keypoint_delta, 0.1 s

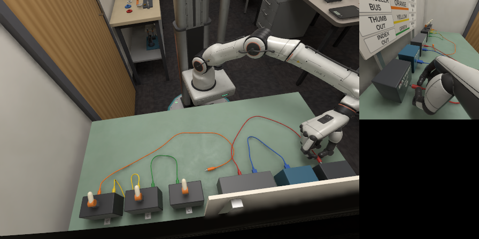R 490 715 264, 4 86 -52, -100 0 -7, 0, tips 24 51 155, 27 78 157, 9 63 92, -15 60 82, -31 58 74. Base. Camera 748, -8 82 56, 100 9 0

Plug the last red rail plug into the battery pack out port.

R499499498t500504498i500497499m500500500r500500500l501500500
